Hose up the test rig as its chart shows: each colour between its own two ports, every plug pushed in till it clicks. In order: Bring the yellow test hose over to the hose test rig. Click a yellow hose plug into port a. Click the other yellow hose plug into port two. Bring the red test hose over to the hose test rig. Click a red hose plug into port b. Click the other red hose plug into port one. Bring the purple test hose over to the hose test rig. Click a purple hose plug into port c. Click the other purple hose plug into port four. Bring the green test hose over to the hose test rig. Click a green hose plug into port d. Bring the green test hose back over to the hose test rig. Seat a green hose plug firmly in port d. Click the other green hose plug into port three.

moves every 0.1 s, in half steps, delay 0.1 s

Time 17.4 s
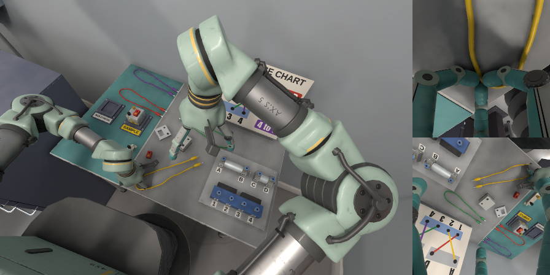C562 R504598304500600500405500532142t500418647i571541647m429541647e556561262 L446687298500600500580500440006t500511633i510494633m491495633e384619327

L497480498t500499499i499501499m506503499
L497468498t500497497i496502497m503502497
L497464498t500494496i493504495m506504495
L498466496t500492495i491505494m509505493
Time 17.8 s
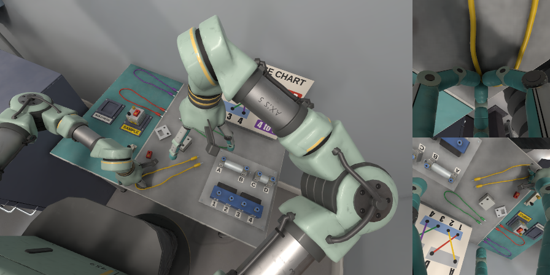C562 R504598304500600500405500532142t500418647i571541647m429541647e556561262 L446684298500600500580500440004t500510634i509495634m492495635e383617328

L499478497t500491495i491506493m510506492
L499486497
hold
hold
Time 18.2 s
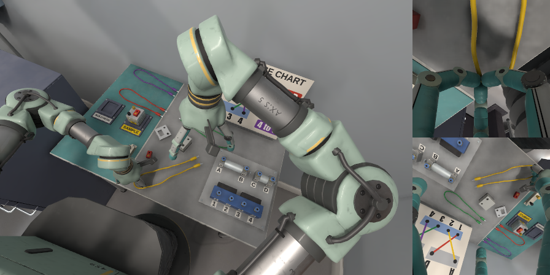C562 R504598304500600500405500532142t500418647i571541647m429541647e556561262 L446680298500600500580500440003t500509634i508495634m492495634e384614328

hold
L499488497
L500476496501500498500
L501454491503500495500
